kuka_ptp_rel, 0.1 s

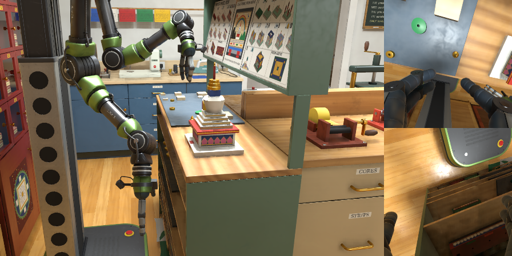R joints 45 -17 75 -32 -45 -103, 229 -387 687, 8 20 -98, 19 96 21, 126, tips 0 -88 137, 12 87 138, -12 87 138. L joints -19 3 121 37 -100 132, 432 29 1064, -1 -2 -100, 14 -99 2, 40, tips 0 29 146, 12 -28 147, -12 -28 147. Torso joints 758. Base. Camera 202 -1360 1277, 17 94 -30, 98 -18 1

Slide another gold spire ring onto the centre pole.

L: PTP_REL {A1 2.95, A2 -1.80, A3 -0.69, A4 0.83, A5 0.36, A6 -3.62}
L: GRIP(40.2)
